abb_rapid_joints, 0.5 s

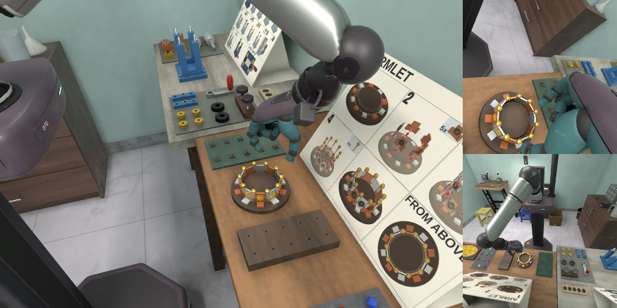R joints -8 67 -38 73 -129 -91 3, 525 -51 140, 5 5 -100, -70 71 0, 36, tips 15 12 124, 15 82 126, 6 44 74, -10 40 66, -21 39 60. Torso joints 808. Base. Camera 357 -486 525, 15 75 -64, 97 -24 -7
MoveAbsJ [-7.9,67.1,-37.7,73.1,-128.7,-90.6,3.3], vmax, fine, tool0;
g_MoveTo 35.6;
Set_thumb [15.0,12.1,124.3];
Set_index [14.9,81.9,125.6];
Set_middle [6.5,43.5,74.4];
Set_ring [-9.7,39.9,66.2];
Set_little [-21.4,38.8,59.6];
Set_torso [808.1];
Set_base [0.0,0.0,0.0];

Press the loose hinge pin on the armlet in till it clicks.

MoveAbsJ [-2.6,59.3,-42.4,90.0,-109.3,-81.7,29.4], vmax, fine, tool0;
g_MoveTo 71.9;
Set_thumb [15.0,-11.6,122.9];
Set_index [14.8,105.6,123.2];
Set_middle [6.3,43.5,74.1];
Set_little [-21.4,38.8,59.3];
